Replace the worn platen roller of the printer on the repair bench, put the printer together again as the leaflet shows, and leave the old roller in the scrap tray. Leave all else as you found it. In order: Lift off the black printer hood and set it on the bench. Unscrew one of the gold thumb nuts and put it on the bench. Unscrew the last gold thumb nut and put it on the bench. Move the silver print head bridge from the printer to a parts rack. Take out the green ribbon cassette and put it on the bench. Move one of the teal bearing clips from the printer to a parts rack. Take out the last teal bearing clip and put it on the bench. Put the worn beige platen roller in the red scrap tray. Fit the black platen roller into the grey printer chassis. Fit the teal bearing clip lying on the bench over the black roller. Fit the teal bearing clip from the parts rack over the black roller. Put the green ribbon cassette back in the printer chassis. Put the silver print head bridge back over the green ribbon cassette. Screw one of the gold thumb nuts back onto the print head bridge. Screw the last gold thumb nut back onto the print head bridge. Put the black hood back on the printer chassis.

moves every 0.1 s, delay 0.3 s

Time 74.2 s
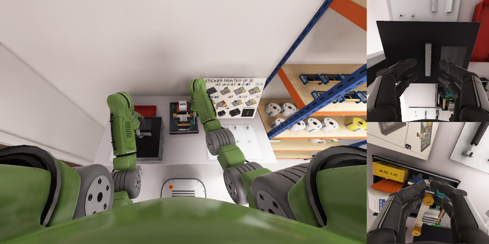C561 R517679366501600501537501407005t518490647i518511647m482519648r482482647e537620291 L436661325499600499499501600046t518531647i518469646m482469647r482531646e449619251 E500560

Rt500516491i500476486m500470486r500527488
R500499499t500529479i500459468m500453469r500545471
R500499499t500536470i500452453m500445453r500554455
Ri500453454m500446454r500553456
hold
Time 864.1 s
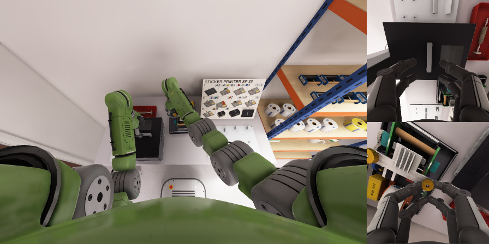C561 R481679368501600500415501448019t518482646i518518647m482507646r482495646e519614300 L436658324499600500499500600046t518531647i518469647m482469646r482531647e449619251 E500560

R503498500500519500500
R504498499500519500500
R504498499500519501500
R504499499500520501500
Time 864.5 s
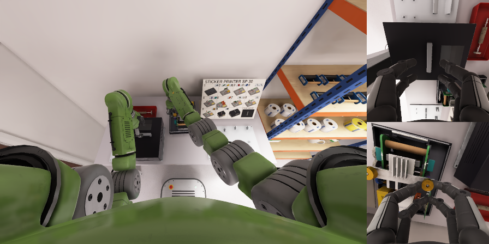C561 R483679369501600500404501473019t518482646i518518647m482507646r482495646e519614300 L436658324499600500499500600046t518531647i518469647m482469646r482531647e449619251 E500560

R504499499500520500500
R503499499500519500500
R503499499500519500500
R504499498500520500500
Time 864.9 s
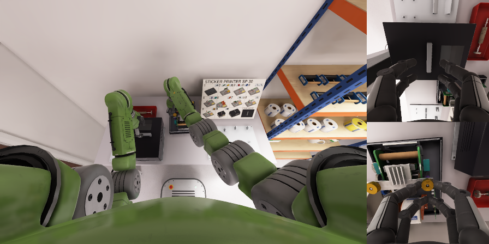C561 R484679369500600499400500501019t518482646i518518646m482507646r482495646e520615299 L436658324499600500499500600046t518531647i518469647m482469646r482531647e449619251 E500560

R504499498500520500500
R504499498500519500500
R504498498500519500500
R503499497500520500500
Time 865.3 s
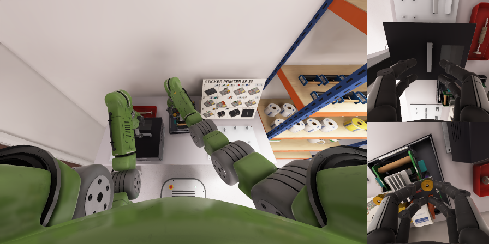C561 R485679369500600499404500529019t518482646i518517646m482507646r482495646e520616299 L436658324499600500499500600046t518531647i518469647m482469646r482531647e449619251 E500560

R503499497500516500500
hold
hold
hold
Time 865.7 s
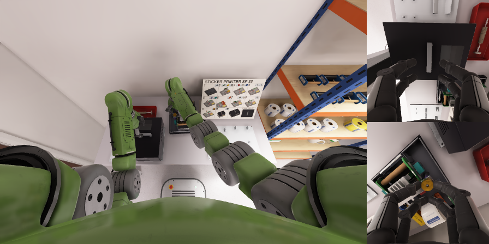C561 R486679368500600499416501554019t518482646i518517646m482507646r482495646e521617298 L436658324499600500499500600046t518531647i518469647m482469646r482531647e449619251 E500560

Rt500504498i500494498m500494497r500506497
R501499499t500501500i500500501m500499500r500501500
Rt500499500i500501500m500501500r500499500
Rt500498500i500502500m500502500r500498500
R500499499499496501500t500498500m500502500
R499499500499488501500t500497500i500503500m500503500r500497500
R499499500500482500500t500493500i500507500m500512500r500488500
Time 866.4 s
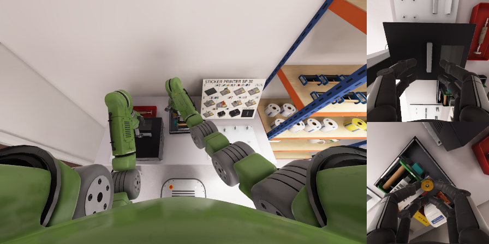C561 R486679368500600499420501560022t518481647i518519647m482508646r482494646e521617298 L436658324499600500499500600046t518531647i518469647m482469646r482531647e449619251 E500560

R498500500501480500500t500495500i500505500m500514500r500484500
R498500500501480500500t500499500i500502500
R498499500500479500500t500502500
R498498499500479500500
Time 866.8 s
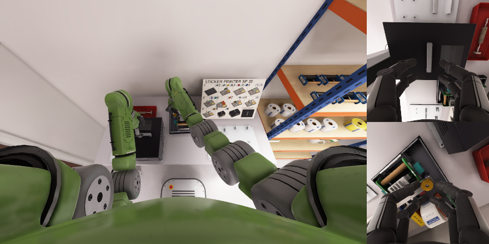C561 R486679368500600498412501548030t518476647i518522647m482512646r482490646e521616299 L436658324499600500499500600046t518531647i518469647m482469646r482531647e449619251 E500560

R498499499500480500500
R498499499500480500500
R498500499500480500500
R498499499500480500500
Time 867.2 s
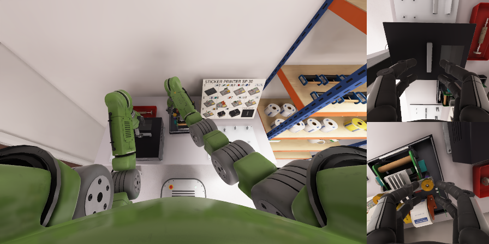C561 R485679369500600499402501520033t518476647i518524647m482523646r482477646e520615300 L436658324499600500499500600046t518531647i518469647m482469646r482531647e449619251 E500560

R498499498500480500500
R498498498501480501500
R498499498500480500500
R498499499500480500500
